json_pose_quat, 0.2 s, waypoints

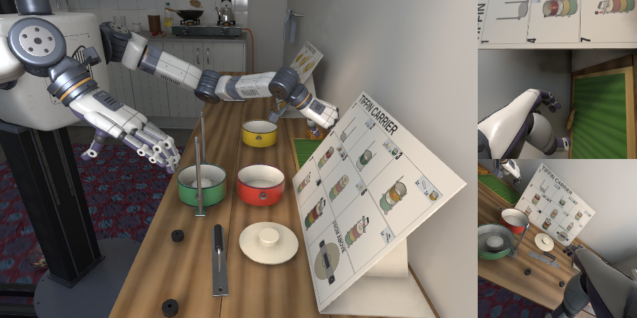R 499 -220 202, 0 0 -100, 96 29 0, 96, tips 15 -35 108, 21 127 109, 4 129 110, -13 129 106, -31 124 85. L 762 338 83, 21 54 -81, -94 33 -2, 58, tips 15 -10 125, 24 -83 125, 7 -83 125, -10 -40 66, -22 -39 59. Base. Camera 867 -585 473, -35 81 -47, 91 41 1
{"right": {"position": [0.499, -0.220, 0.202], "rotation": [0.001, -0.595, -0.804, 0.002], "gripper": 0.096, "thumb": [0.015, -0.035, 0.108], "index": [0.021, 0.127, 0.109], "middle": [0.004, 0.129, 0.110], "ring": [-0.013, 0.129, 0.106], "little": [-0.031, 0.124, 0.085]}, "left": {"position": [0.762, 0.338, 0.083], "rotation": [0.256, -0.553, 0.775, 0.168], "gripper": 0.058, "thumb": [0.015, -0.010, 0.125], "index": [0.024, -0.083, 0.125], "middle": [0.007, -0.083, 0.125], "ring": [-0.010, -0.040, 0.066], "little": [-0.022, -0.039, 0.059]}, "base": [0.000, 0.000, 0.000]}

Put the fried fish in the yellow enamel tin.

{"right": {"rotation": [0.000, -0.591, -0.806, 0.003]}, "left": {"position": [0.762, 0.338, 0.084], "rotation": [0.249, -0.554, 0.777, 0.164], "gripper": 0.062, "thumb": [0.015, 0.003, 0.125], "index": [0.019, -0.098, 0.126], "middle": [0.005, -0.053, 0.106], "little": [-0.021, -0.039, 0.059]}}
